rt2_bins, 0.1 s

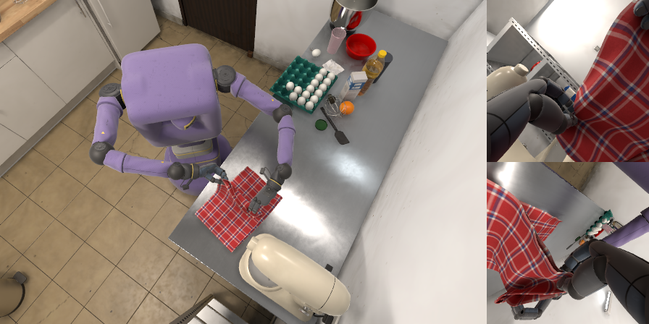R 547 161 1076, 66 74 -11, -71 58 -39, 0, tips 17 27 105, 26 40 107, 7 40 107. L 687 258 1042, 45 -47 -76, -50 57 -65, 0, tips 16 -31 106, 26 -45 106, 7 -45 106. Camera 917 150 2161, -37 9 -92, 21 98 1

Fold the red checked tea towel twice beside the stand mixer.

0 125 133 122 124 126 129 255 128 128 128 128 128 128 128 128 128 125 133 122 129 129 126 255 128 128 128 128 128 128 128 128 128
